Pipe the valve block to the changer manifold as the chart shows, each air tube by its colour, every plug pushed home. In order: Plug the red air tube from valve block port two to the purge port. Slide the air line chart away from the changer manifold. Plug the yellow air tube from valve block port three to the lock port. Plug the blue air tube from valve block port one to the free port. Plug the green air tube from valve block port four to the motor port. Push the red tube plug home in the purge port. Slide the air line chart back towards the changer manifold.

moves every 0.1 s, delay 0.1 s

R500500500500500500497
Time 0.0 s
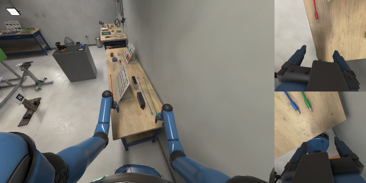C546 R559702350500600500600500491094e559647270 L445689371500600500600500491094e449641292

R495498500500503500500 L495498499501498502500
R487494501500507500491 L488494499503496505495
R479490502500511500500 L480491498505493509500
R473487502500514500493 L474489498507491511497
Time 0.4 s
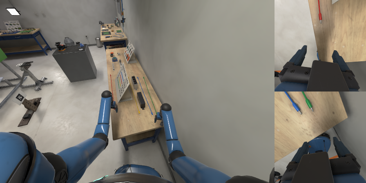C546 R554700350500600500598500481085e557646270 L440687370492600504600508498089e449642289

R470486502500516500500 L471488498508490512500
R470486503500517500495 L470487497508490513497
R470486503500517500500 L470487497508490514500
R470486503500516501495 L471487497508490513497
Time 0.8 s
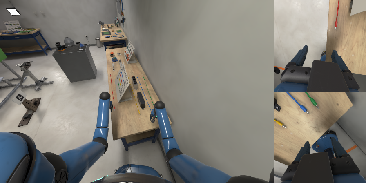C546 R541694351501600500590499457074e553645273 L427681369472595513595526515083e449645284

R470486503500516501500 L471486497508490513500
R470487503500517500494 L471486496508489513496
R469486502500517500500 L471486497508489513500
R469486502500517500495 L470486496507490513497
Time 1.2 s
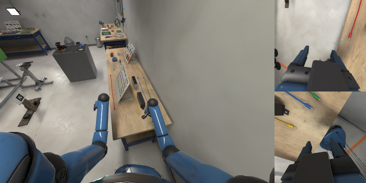C546 R527688352500600500577500436063e548643277 L414675368452586518585541534076e449646281

R470486503500516501500 L471485496508490514500
R470486503500516501494 L471485496508489514497
R470487503500517500500 L472485496508490513500
R470487503500517500495 L471485495508490513497
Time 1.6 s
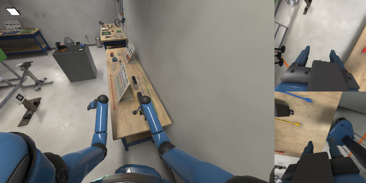C546 R514682354500600500558500419052e542640281 L401669366433572518569551551070e448647278

R470486503500516500500 L471485495508490513500
R470486502500516500494 L472486495507490513497
R469486502500517501500 L472485495507489513500
R469486503500517501495 L472484495508489513497
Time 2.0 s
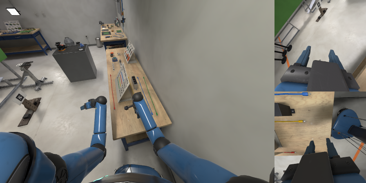C546 R500676355500600500535500406041e536636285 L389662364418555513549556567064e447647279

R470486503500516500500 L473484494508490513500
R470486503500516500494 L473485494508490513497
R470486502500517500500 L472484494508490513500
R470486502500517500497 L473484495508490513500
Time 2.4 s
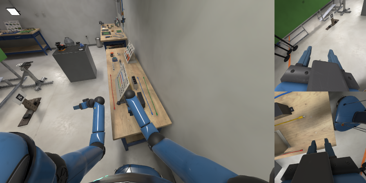C546 R487670356500600500511500401030e528630290 L376655361407537505526555580058e445646281

R473487502501515500500 L477486495507491512500
R478489502501512501500 L481489495506493510500
R487493502500507501500 L488492497504495506500
R495497500500503500500 L496496498501498502497
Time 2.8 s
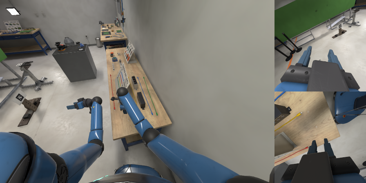C546 R478666357500600500493500400027e522625293 L368651359403523497509550586058e443644284

L500499499500500501497
R501500500 L501500500500500500497
L500499500500500500497
L500499500
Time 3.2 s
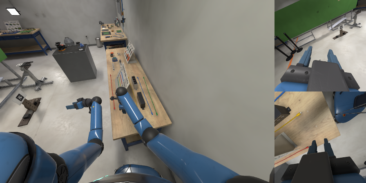C546 R477665357500600500492500400027e522625293 L367650359403522497509550586055e443644284

hold
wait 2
B500502499
B499504496
B499507494
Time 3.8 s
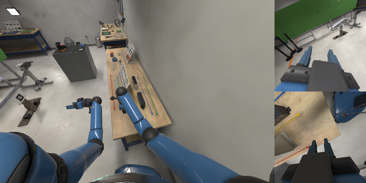C546 R477665357500600500492500400027e521625293 L367650359403522497509550586055e443644284

B498511492
B498514489
B497517487
B497519485
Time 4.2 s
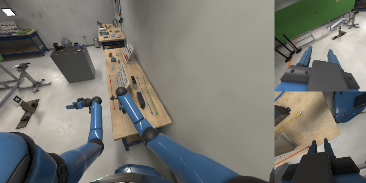C546 R477665357500600500492500400027e521625293 L368650359403522497509550586055e442644284

B496522482
B496524480
B496527478
B496530476
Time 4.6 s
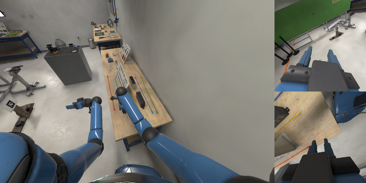C546 R477665357500600500492500400027e520625293 L367650359403522497509550586055e442644284

B495533474
L499501500 B495535472
B495537470
B494539469
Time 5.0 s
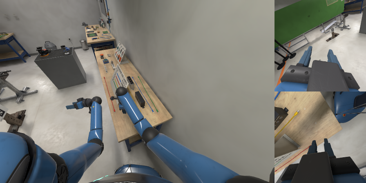C546 R477665357500600500492500400027e520625293 L368650359403522497509550586055e442644284

B494541467
B494543466
B494545464
R499500500 B493547463
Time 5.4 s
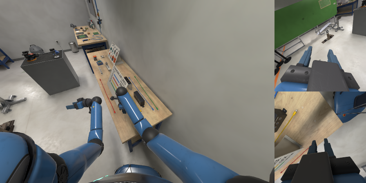C546 R477665357500600500492500400027e520625292 L368650359403522497509550586055e441644284

B493548462
B493549461
B494551459
B493552459
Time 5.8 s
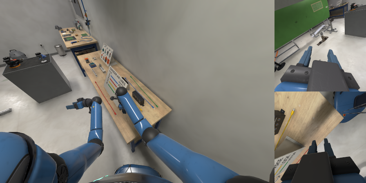C546 R477665357500600500492500400027e520625293 L368650359403522497509550586055e441644285

B493553458
B493553457
B493554457
B492554457
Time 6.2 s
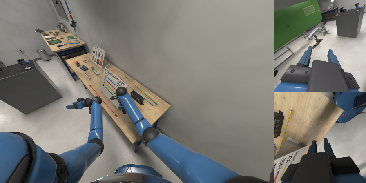C546 R477665357500600500492500400027e520625292 L368651359403522497509550586055e441644284

B493554456
B493554456
B493555457
B492555457
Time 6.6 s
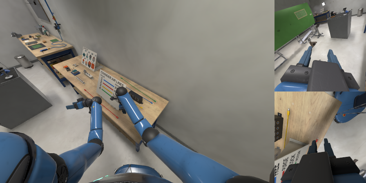C546 R477665357500600500492500400027e519625292 L368650359403522497509550586055e441644285

B493554457
B493552458
B493552458
B493551459
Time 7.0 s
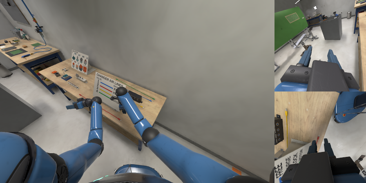C546 R477665357500600500492500400027e520625292 L368651359403522497509550586055e442644285

B493550460
B493549461
B493548462
B494546463
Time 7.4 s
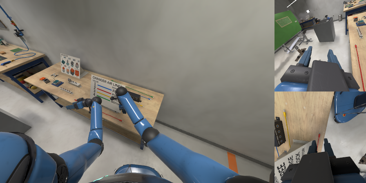C546 R477665357500600500492500400027e520625292 L368651359403522497509550586055e441644284

B494544465
B494543466
B494541467
B495538469
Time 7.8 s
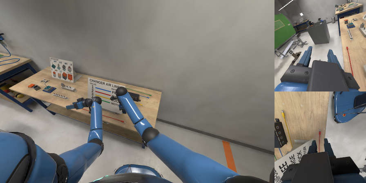C546 R477665357500600500492500400027e520625292 L368651359403522497509550586055e442644284

B495536471
B495534473
B495532475
B495529477
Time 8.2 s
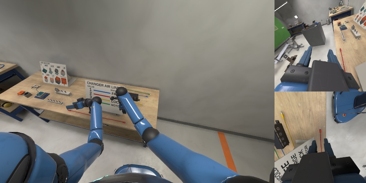C546 R477665357500600500492500400027e521625292 L368651359403522497509550586055e442644284

B496527478
B496524481
B497521483
B497518485
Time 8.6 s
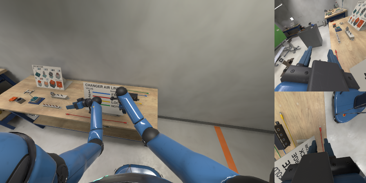C546 R477665357500600500492500400027e521625293 L368651359403522497509550586055e443644284

B498515488
B498512490
B498509492
B498507495
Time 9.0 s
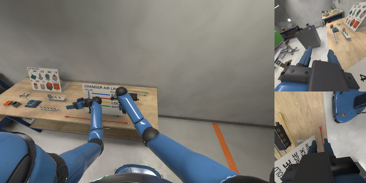C546 R477665357500600500492500400027e522625293 L368651359403522497509550586055e443644284

B499504498
hold
hold
hold
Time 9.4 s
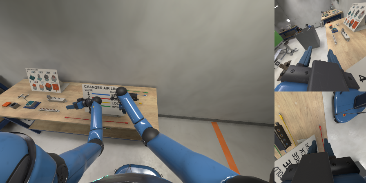C546 R477665357500600500492500400027e522625293 L368651359403522497509550586055e443644284

R501501500 L501501500
R500506500e500506500 L500506500e500506500
R499513499e500514500 L499513499e500515500
R499520499e500520500 L499520500e500520500
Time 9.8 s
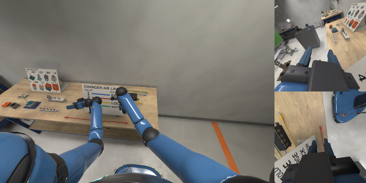C546 R477666357500600500492500400027e521626293 L368651359403522497509550586055e443646284

R500525500e500522499 L500525500e500521500
R501525501e501521500 L501524500e500521500
R501522500e500521500 L501522500e500520500
R500519500e500520500 L500520500e500520500
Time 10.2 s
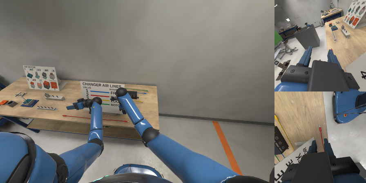C546 R477667357500600500492500400027e522626292 L368652359403522497509550586055e443646283

R500519499e500520500 L500520500e500520500
R500518500e500520500 L500519499e500520500
R500519500e500520500 L500519500e500520500
R500519500e500520500 L500519500e500520500
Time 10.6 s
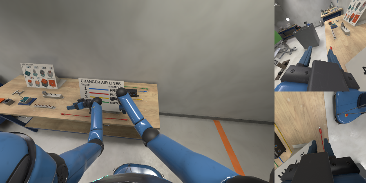C546 R477667357500600500492500400027e522626293 L368652359403522497509550586055e443646284

R500517500e500520500 L500517500e500520500
R500511500e499517501 L500511500e500518500
R500504499
hold
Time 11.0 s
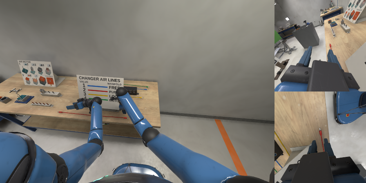C546 R477665357500600500492500400027e522625293 L368651359403522497509550586055e443645284

hold
hold
hold
R500508500
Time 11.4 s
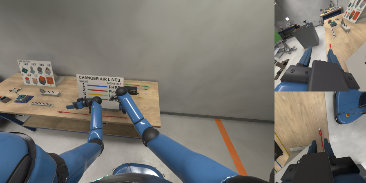C546 R477665357500600500492500400027e522625293 L368650359403522497509550586055e443644284

R500516500
R501522499
R501526499500501500500
R501529499
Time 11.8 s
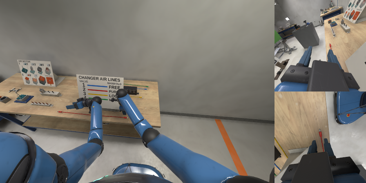C546 R477673356500600500492500400027e523626291 L368651359403522497509550586055e443644284

R501528500
R501522500
R501515500
R500508499 L500500499
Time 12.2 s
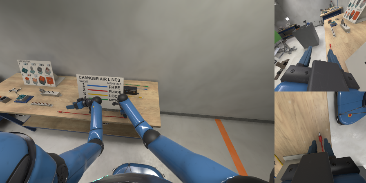C546 R478684356501600500491500400027e523627291 L368651359403522497509550586055e443644284

R500503499500501501500
hold
R500499500500500500500
hold
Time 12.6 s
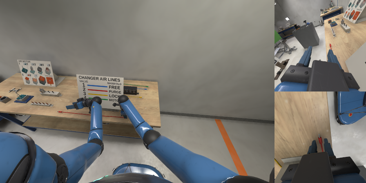C546 R478685356500600500490500400027e523628291 L368651359403522497509550586055e443644284

hold
R500500500
hold
R499501500
R494507501
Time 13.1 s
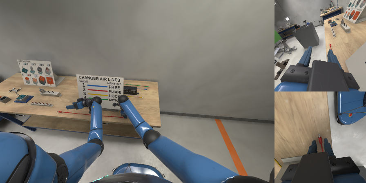C546 R478686356500600500490500400027e523627291 L368651359403522497509550586055e443644284

R490514502500499500497
R491518501
R495519500
R498515500
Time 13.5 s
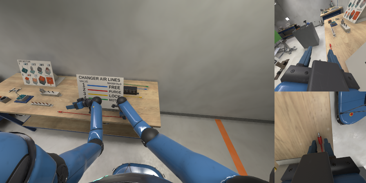C546 R474693357500600499491499400024e521624293 L368651359403522497509550586055e443644283

R500510500
R500505500
hold
hold
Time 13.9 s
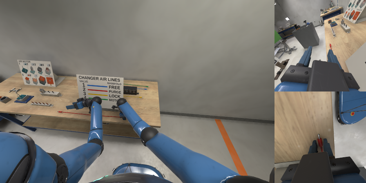C546 R474695357500600500491500400024e520624294 L368650359403522497509550586055e443645284

hold
R500502500500500500476
hold
hold
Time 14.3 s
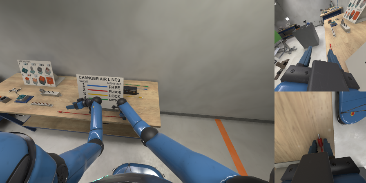C546 R474695357500600500491500400015e520624294 L368651359403522497509550586055e443645284

hold
hold
R507494499
R514487499
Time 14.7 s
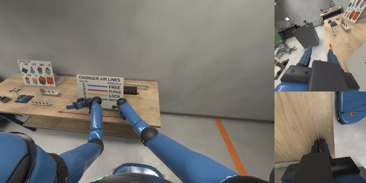C546 R475694357500600500491500400013e521625292 L368651359403522497509550586055e443644284

R511489499
hold
hold
hold
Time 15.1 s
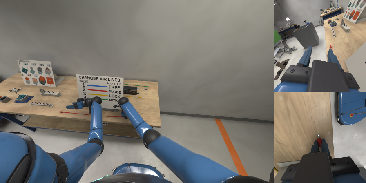C546 R478692357500600500491500400013e523627291 L368651359403522497509550586055e443644284

hold
hold
hold
B500495500
B500484499
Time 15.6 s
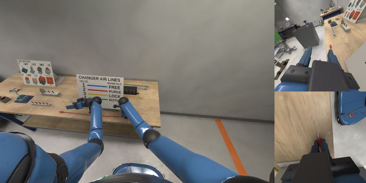C546 R478692357500600500491500400013e524627291 L368651359403522497509550586055e444644283

B500470499
B499458499
B499449498
B499443498
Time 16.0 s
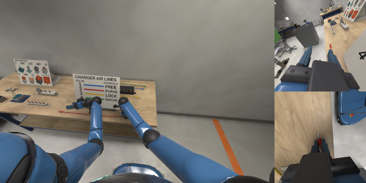C546 R478692356500600500491500400013e527627290 L368651359403523497509550586055e447644283

B499439498
B499440498
B499444498
B500450499
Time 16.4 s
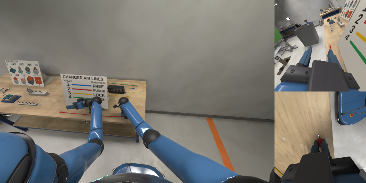C546 R478692357500600500491500400013e526627291 L367650359403522497509550586055e446645283

B500458499
B500470499
B499483499
hold
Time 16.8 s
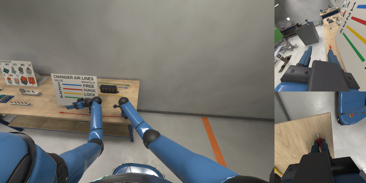C546 R477692357499600500491500400013e522627291 L367650359402522497509550586055e442645284

hold
hold
hold
hold
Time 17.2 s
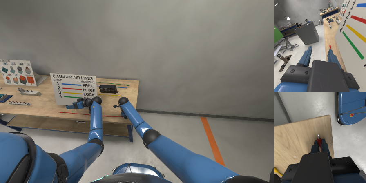C546 R478692357500600500491500400013e524627291 L368651359403523497509550586055e444644283

hold
hold
hold
hold
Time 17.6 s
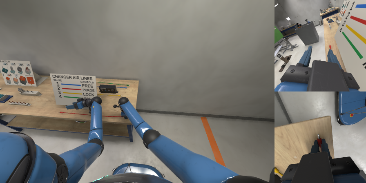C546 R478692357500600500491500400013e523627291 L367650359403522497509550586055e443645284

hold
hold
R513498499 L513499500
R525498498 L526499501
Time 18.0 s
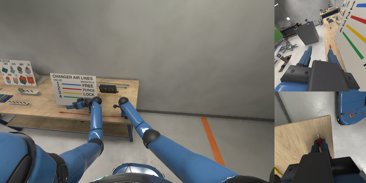C546 R478692357500600500491500400013e525628290 L368651359403522497509550586055e444645283

R535499496 L537499501
R542500496 L544499501
R545500496 L547500503
R545500496 L546499506
